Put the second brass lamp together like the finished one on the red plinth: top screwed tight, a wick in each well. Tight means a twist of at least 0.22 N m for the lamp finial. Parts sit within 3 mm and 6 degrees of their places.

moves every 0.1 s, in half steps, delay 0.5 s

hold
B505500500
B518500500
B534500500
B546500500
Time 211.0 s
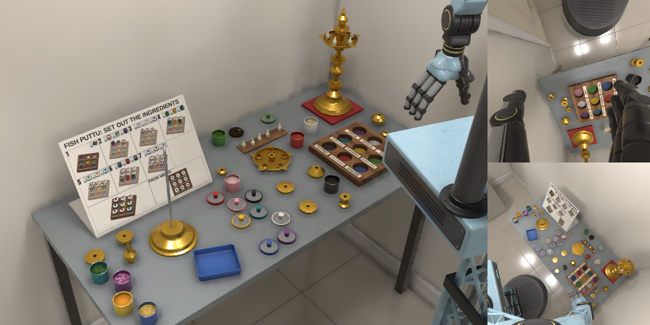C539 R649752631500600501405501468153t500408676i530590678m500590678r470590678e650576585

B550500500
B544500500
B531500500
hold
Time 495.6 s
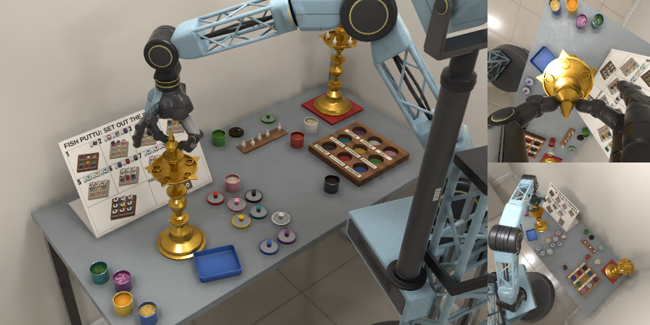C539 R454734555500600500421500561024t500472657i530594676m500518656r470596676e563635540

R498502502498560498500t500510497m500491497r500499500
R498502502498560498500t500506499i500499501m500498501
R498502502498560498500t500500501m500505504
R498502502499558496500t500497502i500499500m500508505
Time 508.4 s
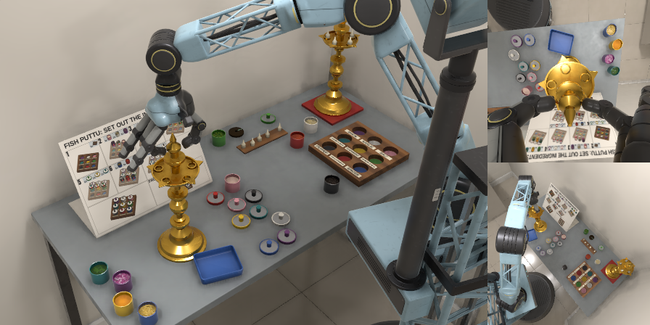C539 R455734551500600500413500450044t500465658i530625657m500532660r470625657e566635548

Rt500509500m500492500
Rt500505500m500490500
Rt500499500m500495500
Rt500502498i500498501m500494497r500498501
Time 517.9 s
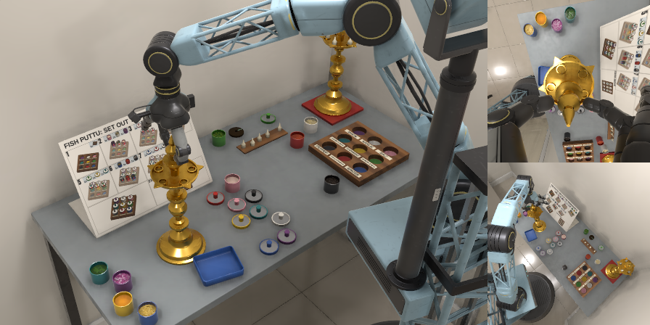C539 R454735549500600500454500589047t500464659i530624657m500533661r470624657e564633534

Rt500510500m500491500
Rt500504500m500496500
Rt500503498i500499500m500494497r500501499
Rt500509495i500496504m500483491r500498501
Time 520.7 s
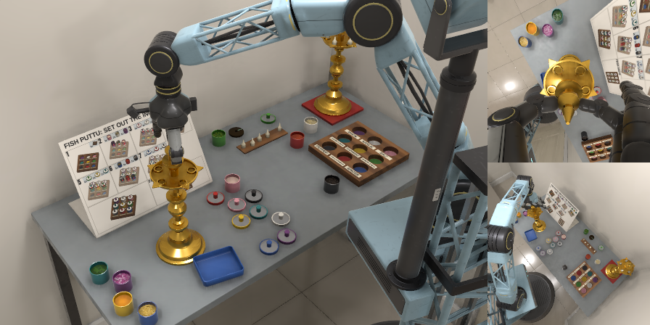C539 R455734548500600500477500597031t500472658i530600675m500525659r470608670e564633532

Rt500499500
Rt500497500m500502500
Rt500494500i500508495m500506500r500505496
Rt500494500i500514491m500507500r500508494
Rt500497499i500515490m500504500r500509493
Ri500515489r500511491
R500500500t500501500i500512491r500509493
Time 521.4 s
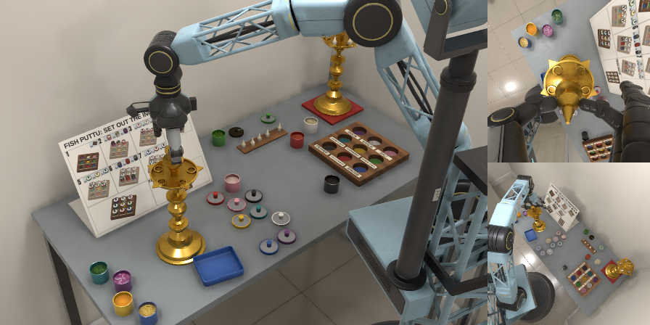C539 R454734548500600500478500598035t500469658i530600675m500527660r470608670e564633532

Ri500509493
R500502500i500505496r500503497
hold
Rr500501499
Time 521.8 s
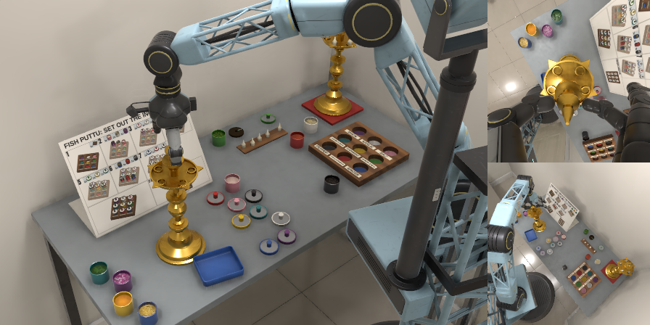C539 R454734548500600500479500598046t500465658i530613666m500533660r470616664e564633532

hold
hold
R521490507
R545482514500496500500t500503500m500499500
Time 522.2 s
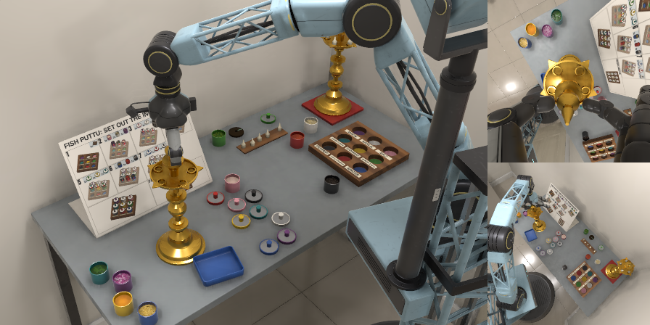C539 R454735548500600500479500598045t500465658i530624657m500533660r470623658e564633532

R563480526502486498500t500507500m500495500
R567486539502470498500t500506500m500492500
R567504561501450496500t500505500m500489500
R568518582501436496500t500503500m500495500
R562532593503430494500m500495500
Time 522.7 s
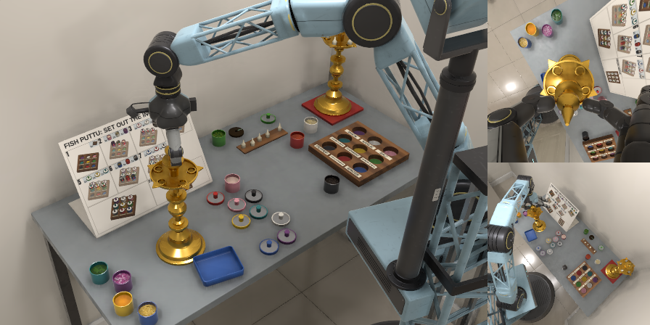C539 R458733550500600500478500598044t500466658i530624657m500533660r470625657e567631532

R556538596503432494500t500502500
R550540597504432497500t500503500
R547542599504434499500t500501499m500500501
R544546599504434499500t500501499i500499500m500497499r500499501
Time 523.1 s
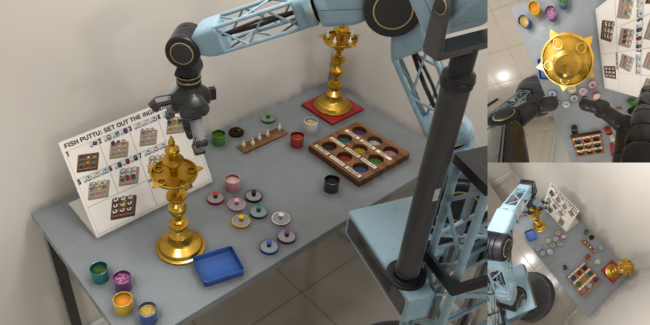C539 R470733559501600501454500589030t500472658i530624657m500524660r470624657e577626536

R542548598504436499500t500501500i500500499m500500501r500501500
R539548600504438501500t500501500i500501499m500499500
R540548598504438501500t500503499i500498502m500496498r500497502
R539548600506438501500t500502500i500501500m500501500r500499500
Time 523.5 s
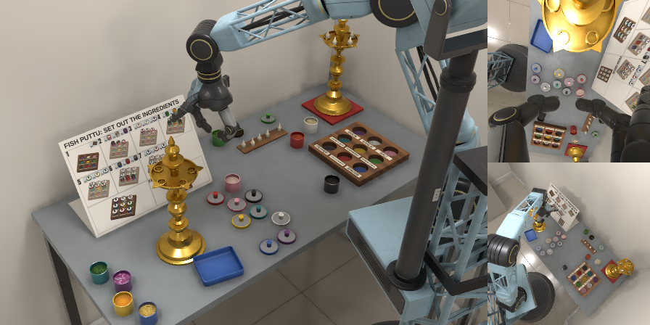C539 R483742581503600505414500551024t500474658i530624657m500521660r470624657e581626544

R537552600506438501500r500502498
R538554598504438503500r500505496
R536554597504438503500
R536556597504440503500
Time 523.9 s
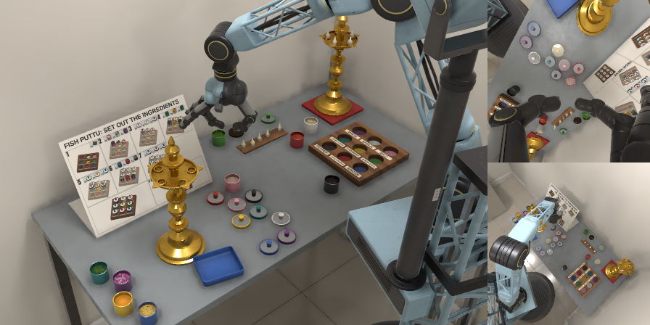C539 R490750599501600508401500514023t500475658i530625657m500520660r470625657e583628553

R536558595505440505500
R538560596503440504500
R538562594503440504500
R534564591503440504500
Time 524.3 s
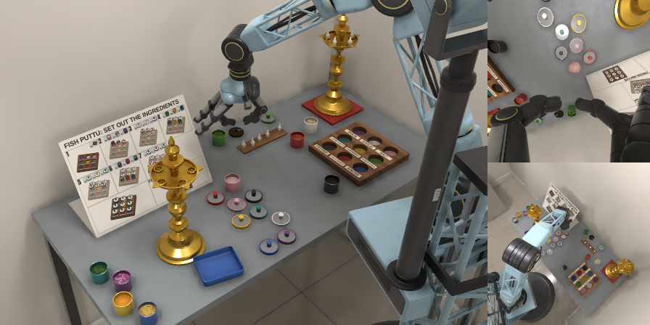C539 R498761619497599510405500469022t500476658i530625657m500521660r470623659e586632566

R534566591503442506500
R535566589503442506500
R535570589503442506500
R533572587503442506500
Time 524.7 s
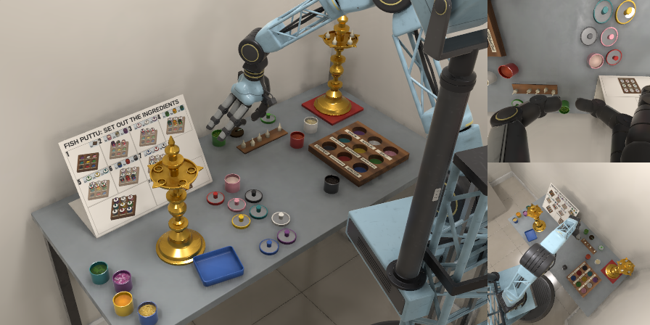C539 R506775641490599509431500428022t500476658i530625657m500521660r470625657e591640583

R533574585501444506500
R532572579501448506500
R529564568501454506500
R521550551501464504500
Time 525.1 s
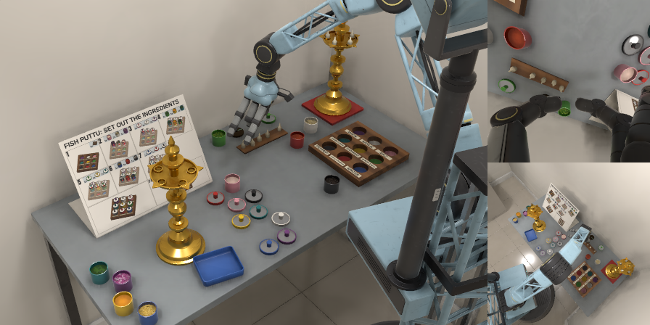C539 R513789659484599506466500406022t500476658i530625657m500521660r470625657e600653603

R514534534499476504500
R506518517500488502500
R503506506
R500498500502500500500
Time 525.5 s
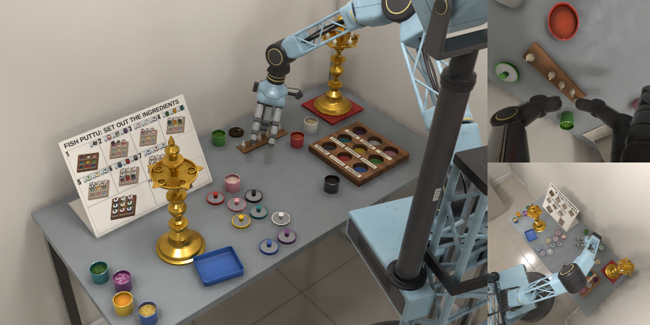C539 R519803675480598499503500400022t500476658i530625657m500521660r470625657e610671620

hold
R500502500
R500516500
R500532498
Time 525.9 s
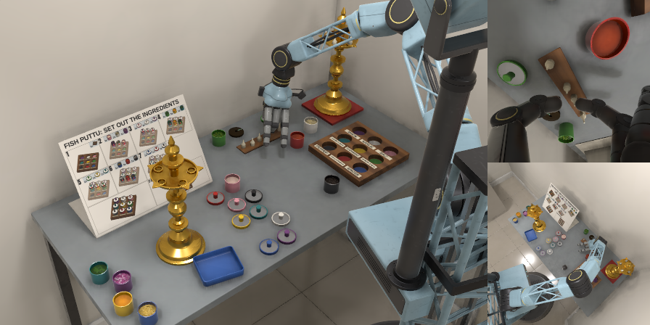C539 R521808680480598496515499401022t500476658i530625657m500521660r470625657e613679625

R500536498
R500530498
R500522500
R500518500t500502500m500498500
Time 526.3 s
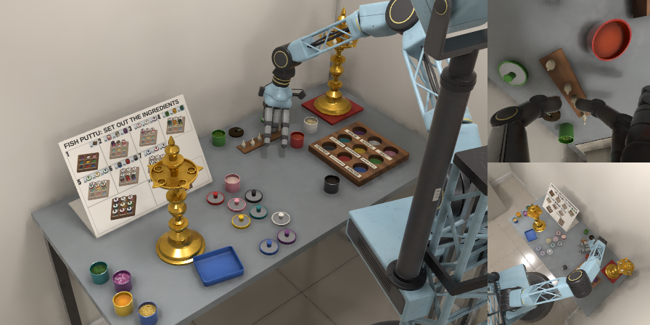C539 R521809680479598497515500401022t500476658i530625657m500521660r470625657e613679625

R500510500t500506500m500495500
hold
Rm500495500
R500500500t500503500m500495500
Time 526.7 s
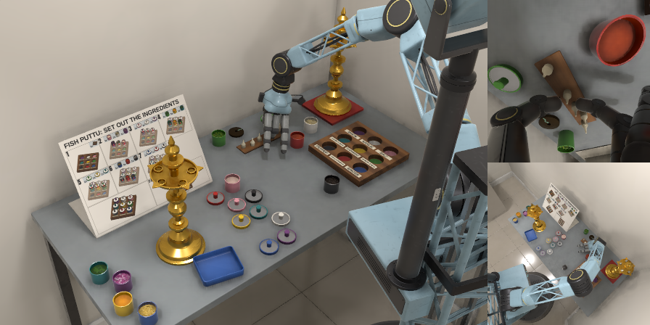C539 R521815680479598497515500401022t500476658i530625657m500521660r470625657e612682627

Rt500503500m500495500
Rt500504500m500495500
Rt500500499m500498499
Rt500501498i500498502m500495497r500498502
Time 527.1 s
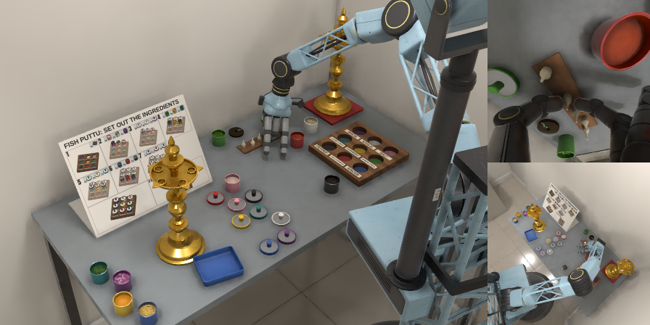C539 R521817680479598497515500401013t500481658i530625657m500517660r470625657e612683627

R500498500t500503497i500493506m500492495r500493506
R500482500t500504497i500492507r500492506
R498460498t500506497i500492507m500492496r500492507
R496430487i500492506r500492506
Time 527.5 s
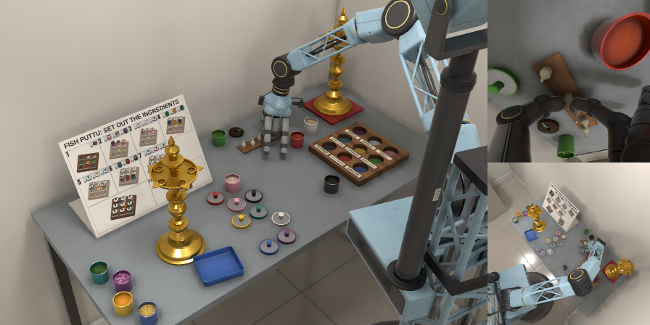C539 R521816680479598497515500401008t500483659i530625657m500514661r470625657e612683627

R493408475i500492506r500492506
R491398459500498500500i500493505r500492505
R487400446t500505497i500494504r500492505e504426452
R480406437498498500500i500497502r500493504
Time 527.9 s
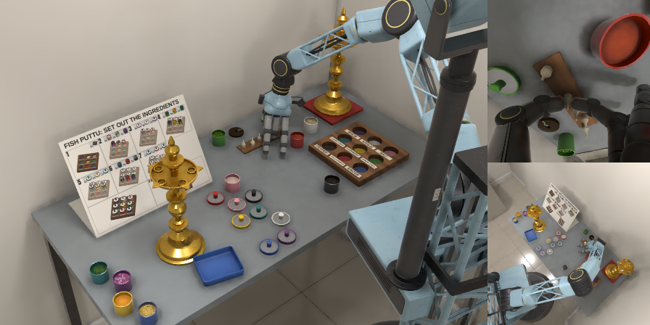C539 R521811680479598497515500401009t500482658i530616664m500513660r470616664e612681626

R475410430498498500500i500498501r500493504
R472418424498496500500i500498501r500494503
R471422417
R467428413498496500500i500496502r500496502
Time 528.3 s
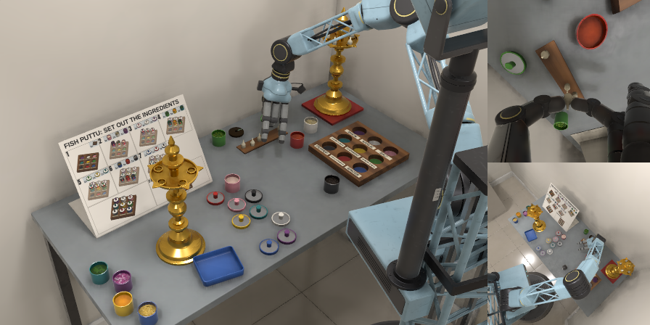C539 R519791671479598497516501401009t500482658i530608670m500513660r470606671e614667618

R465434411i500496502r500496502
R464440408
R462442406498498498500i500496502r500497501
R460446404498496500500
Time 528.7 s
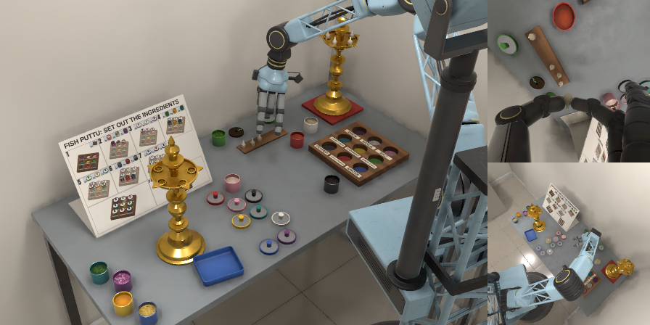C539 R513775655479598497517501402009t500482658i530605672m500513660r470600674e614653607

R460450404500496500500
R458454402i500497501r500499500
R457454399498496500500
R457458399i500497501
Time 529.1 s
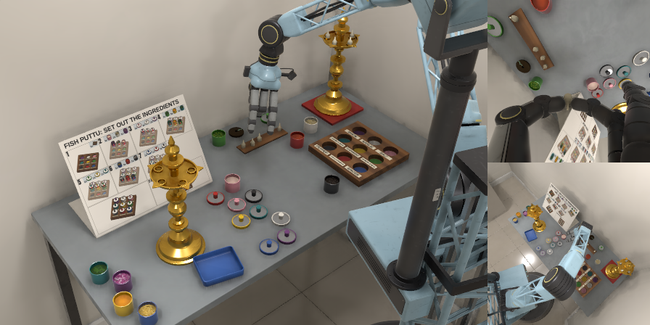C539 R506764638479598497518500402009t500482658i530602673m500513660r470596676e612643596

R458460402i500497501
R457462398500498500500
R455464399500496500500
R455468399
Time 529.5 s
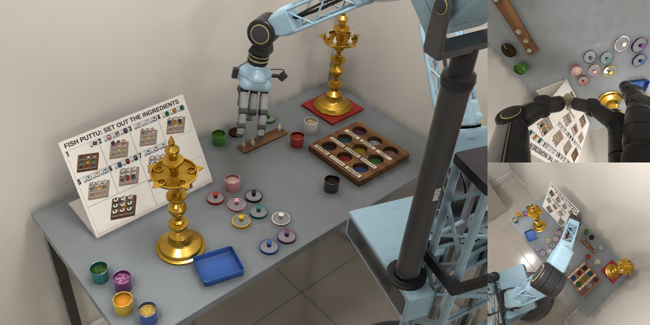C539 R496753615480598496521500402009t500482658i530597675m500513660r470594676e609636585

R455470399498498500500
R455472395498498500500
R455474395500496500500
R453480397
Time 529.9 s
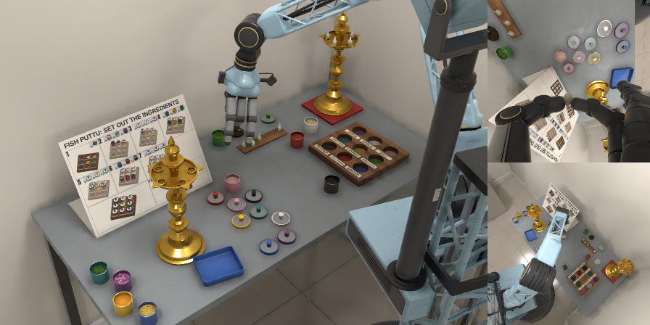C539 R487745595479598496523501403009t500482658i530595676m500513660r470594676e604631575

R451486397498498500500
R452498405498498500500
R457508416
R468516437
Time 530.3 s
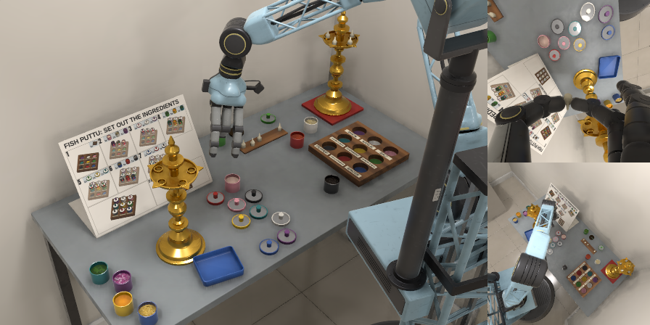C539 R479741576480598495524500403009t500482658i530595676m500513660r470594676e598628568

R479516459
R490510481
hold
R500500500
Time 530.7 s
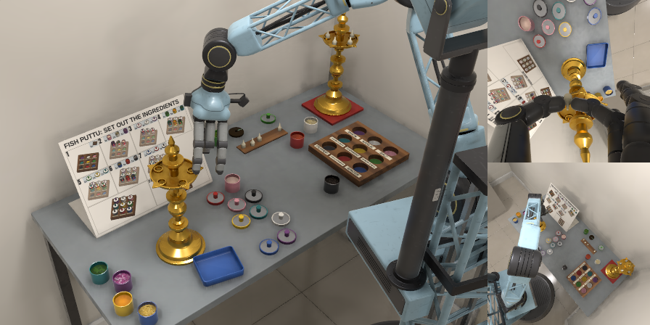C539 R468740555480598495525500403009t500482658i530595676m500513660r470594676e590629563

hold
R500502500
R496512497
R492522497
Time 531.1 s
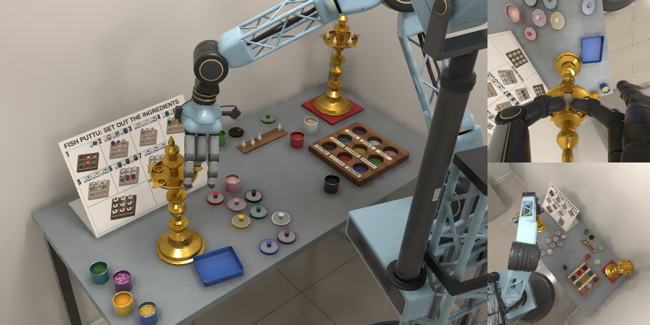C539 R466742551480598495525500403009t500482658i530595676m500513660r470594676e586630562

R492526497
R496524497
R500518498
R502516500t500504498m500494497
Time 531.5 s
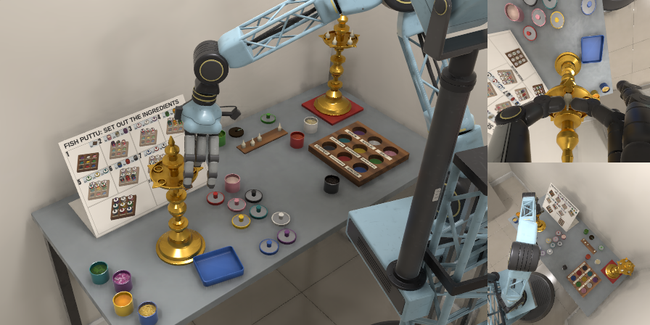C539 R465743551480598495525500403009t500482658i530595676m500513660r470594676e586631563

R502510500t500501499m500498499
R502506500t500499500m500501500
hold
Rt500499500m500502500
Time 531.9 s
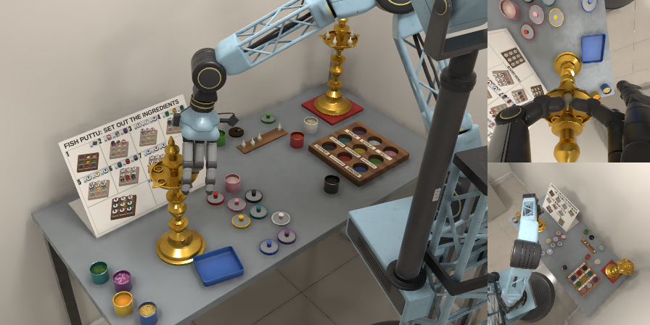C539 R464748550480598494525500403009t500482658i530595676m500513660r470594676e583633564

Rt500498500
Rt500496500m500503500
Rt500495500i500510495m500506500r500510495
Ri500519489r500517491
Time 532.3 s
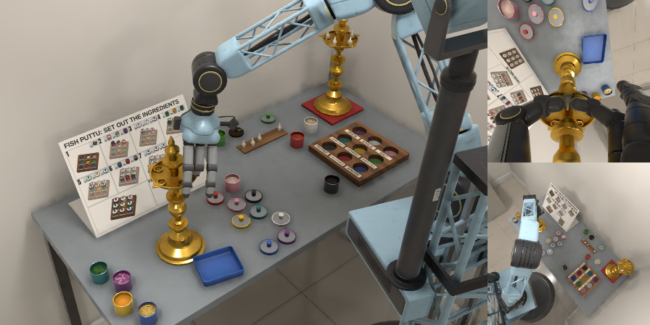C539 R464749550480598494525500403010t500481658i530595676m500514660r470594676e582633564

Rt500498500i500520488r500517491
R500498500i500519487r500516489
R504478503i500513491r500514490
R509456507500502498500i500508494r500511491
R521444527503504496500i500504497r500507494
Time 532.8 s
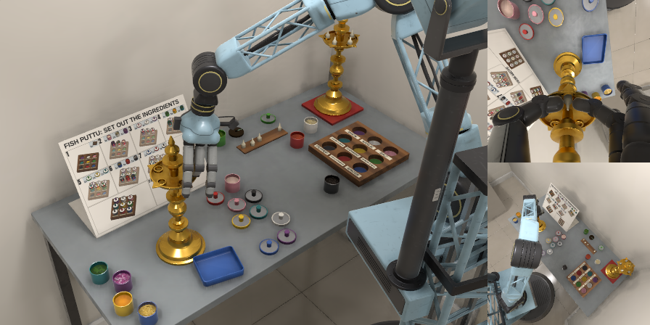C539 R464749550480598494525500403018t500478658i530599674m500518660r470599674e582633564

R530450550503506496500
R536476575501506496500i500501499
R542504594501504496500r500501499
R543528601
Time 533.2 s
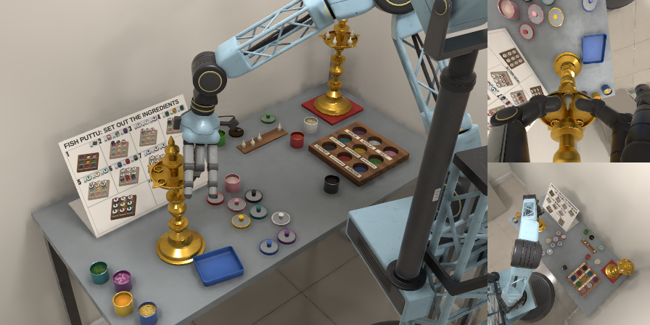C539 R465745551480598495525500403022t500476658i530623659m500521660r470621660e584631563

R543536602501498496500i500502498
R544540599
R541544600500498498500
R542548598500496498500
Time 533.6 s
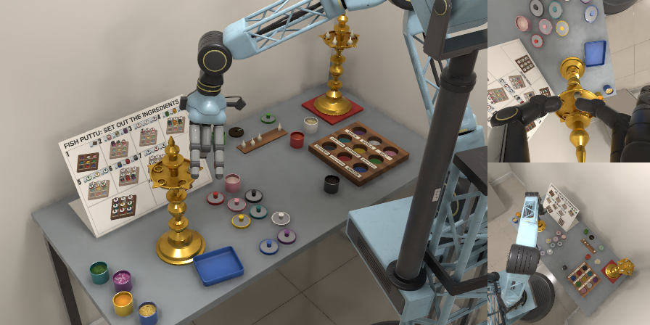C539 R472740565482598497521500402022t500476658i530623658m500521660r470624657e592629564

R542548598
R540548596502496500500
R540548596502496500500
R540550598502496498500
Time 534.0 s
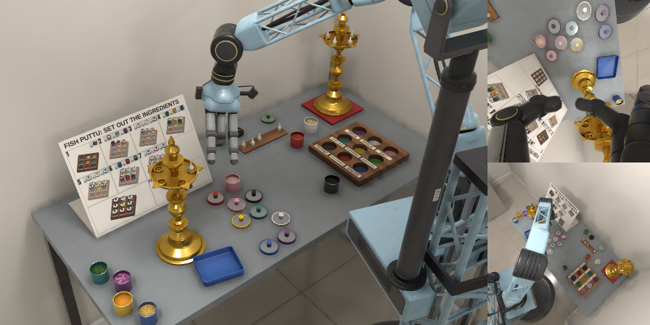C539 R481748585484599496523500403022t500476658i530623659m500521660r470624657e596632573

R540552598500496498500
R538554596500496498500
R538554594502496500500
R534558593
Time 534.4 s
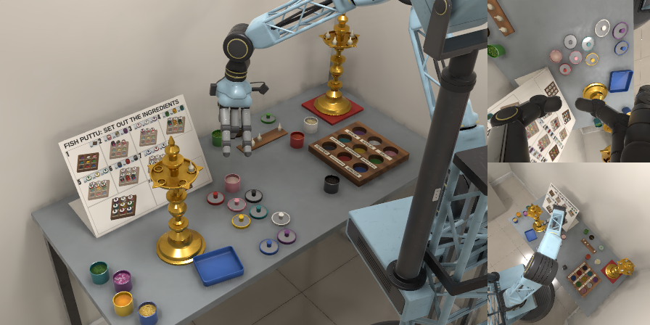C539 R490758605485599496526500403022t500476658i530623659m500521660r470624657e600637584

R534560593502498498500
R532562591
R532564591502498498500
R531564589
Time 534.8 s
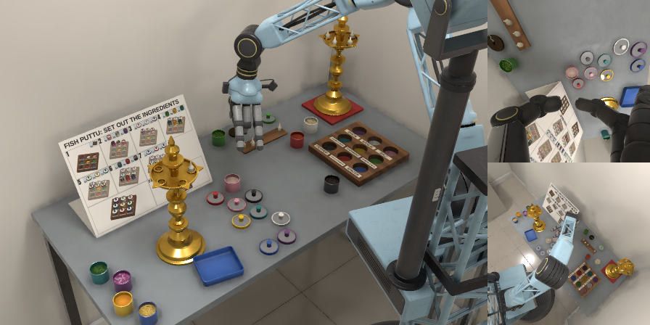C539 R497767623486599495528499404022t500476658i530623659m500521660r470624657e603645595

R529568589502498498500
R525572586
R525574586
R524570580502500498500
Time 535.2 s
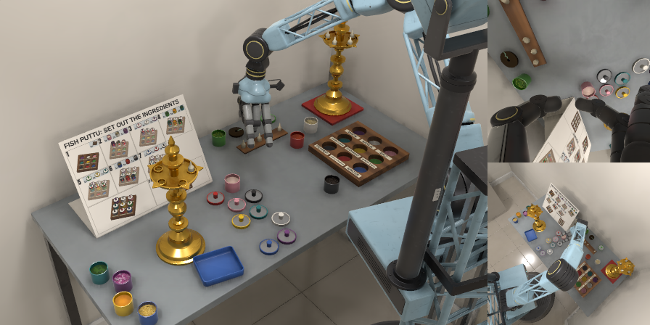C539 R505781644488599496530500405022t500476658i530623659m500521660r470624657e604655606

R519564571
R511552552
R507538535
R504518519502502498500
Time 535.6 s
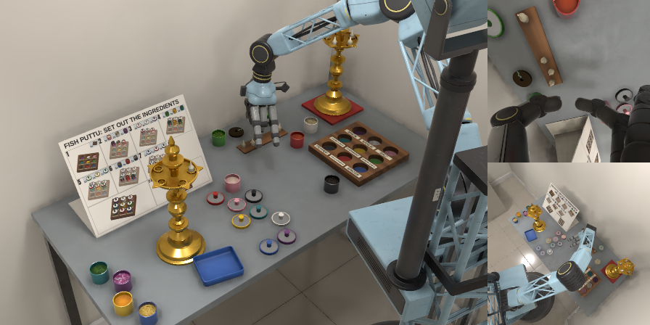C539 R510794660489599496532499405022t500476658i530623659m500521660r470624657e604668617

hold
R500500500502500500500
hold
hold
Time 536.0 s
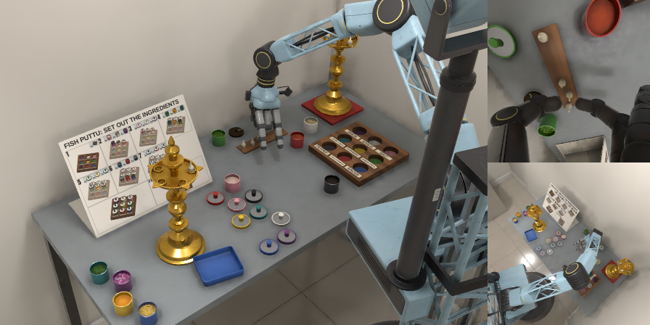C539 R513807674490599496532499405022t500476658i530623659m500521660r470624657e604679623

R500516500
R502532500
R502538500
R502530498
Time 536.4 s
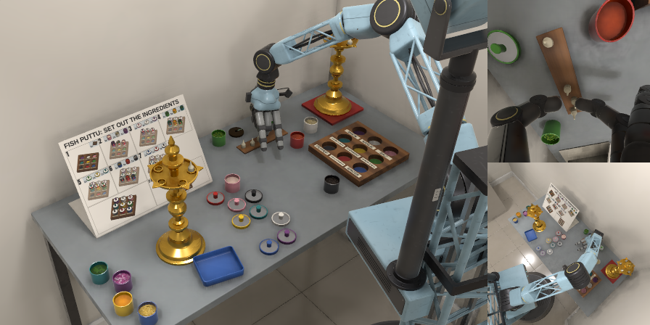C539 R514808674490599497531500405022t500476658i530623659m500521660r470624657e603679623

R500520498
R500518500t500502500i500502498m500498500
Rt500505500m500495500
Rt500505500m500495500
